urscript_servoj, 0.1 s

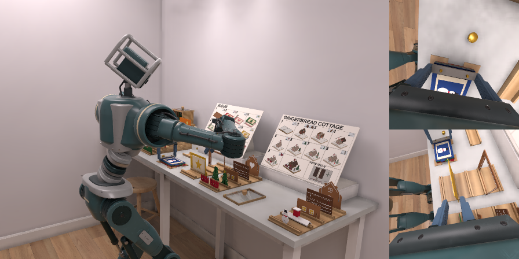R joints 73 62 -72 118 -76 65 -36, 404 -135 152, 5 61 -79, 100 -4 2, 28. L joints 102 55 -122 115 -93 67 146, 403 248 32, 0 0 -100, 100 -4 0, 99. Torso joints 353. Base. Camera -619 -1310 574, 61 77 -20, 79 -61 3
servoj([1.2675, 1.0814, -1.2480, 2.0674, -1.3181, 1.1291, -0.6363]) # right
rq_move(191) # right
servoj([1.7781, 0.9586, -2.1254, 1.9995, -1.6245, 1.1692, 2.5454]) # left
rq_move(24) # left
set_torso([0.353])
set_base([0.000, 0.000, 0.0000])

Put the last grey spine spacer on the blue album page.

servoj([1.7732, 0.9574, -2.1265, 1.9973, -1.6281, 1.1650, 2.5459]) # left
rq_move(37) # left
set_base([0.000, 0.000, -0.0005])
